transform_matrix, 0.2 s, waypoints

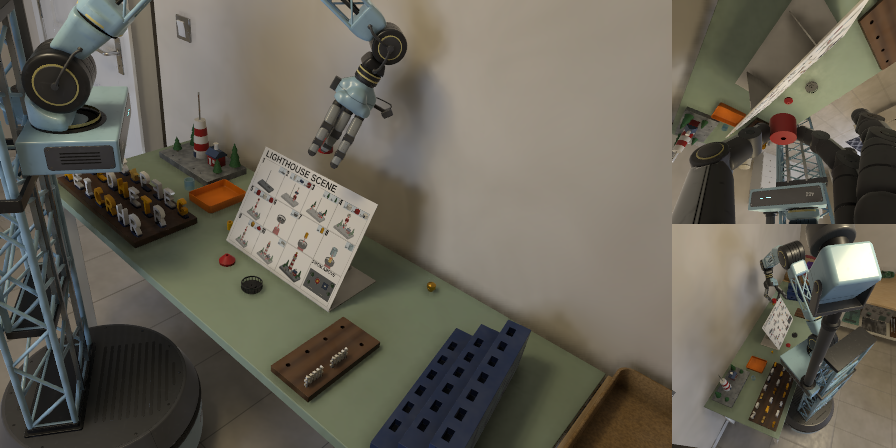R 664 -65 375, -43 7 -90, -29 -95 6, 31, tips 0 -29 176, 30 97 176, 0 25 178, -30 97 176. Base. Camera 331 -1312 951, 24 81 -54, 97 -24 8
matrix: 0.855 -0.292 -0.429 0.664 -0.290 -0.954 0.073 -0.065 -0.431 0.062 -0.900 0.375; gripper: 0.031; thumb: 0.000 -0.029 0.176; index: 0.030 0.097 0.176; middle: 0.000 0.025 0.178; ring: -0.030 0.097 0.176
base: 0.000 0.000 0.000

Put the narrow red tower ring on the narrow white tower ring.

matrix: 0.850 -0.307 -0.429 0.630 -0.303 -0.950 0.079 -0.008 -0.431 0.063 -0.900 0.380; gripper: 0.016; thumb: 0.000 -0.021 0.174; index: 0.030 0.095 0.177; middle: 0.000 0.014 0.175; ring: -0.030 0.095 0.176
